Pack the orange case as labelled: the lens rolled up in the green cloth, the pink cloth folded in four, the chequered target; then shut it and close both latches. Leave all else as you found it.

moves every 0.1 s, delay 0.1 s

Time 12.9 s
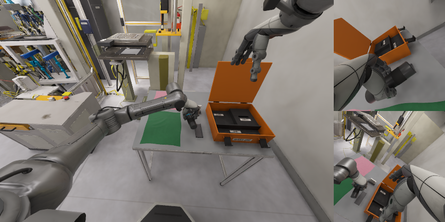C545 R565538339500600500507500600103t509490633i525612635m507613635r489613631e636524286 L538630367500600500402500481037t514477634i525424635m507424635r489424632e434591327

L482497506500483500500t502478495r500504499
L481498507500482500500t502478495
L480499507500481500500t502478495
L479499507500481500500t502478495
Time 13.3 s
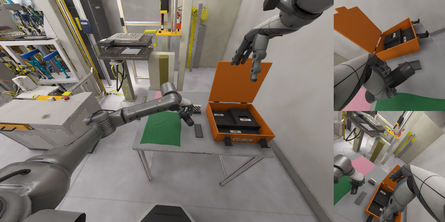C545 R565538339500600500507500600103t509490633i525612635m507613635r489613631e637524286 L531629371500600500410500457037t514478634i525424635m507424635r489424632e429594325

L478499507500481500500t502478495
L478498508501481500500t502478495
L478497508501482501500t502478495
L478497507500482501500t502478495
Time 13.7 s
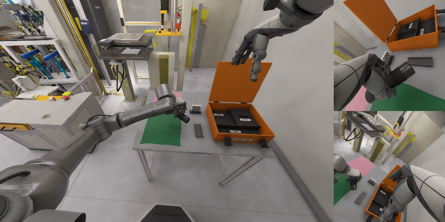C545 R565538339500600500507500600103t509490633i525612635m507613635r489613631e637525286 L522629375501600500426500432037t514478634i525424635m507424635r489424632e424599321

L478498507500481501500t502478495
L478498507500481500500t502478495e496503497
L478498506500482500500t502478495
L479499506500482501500t502478495
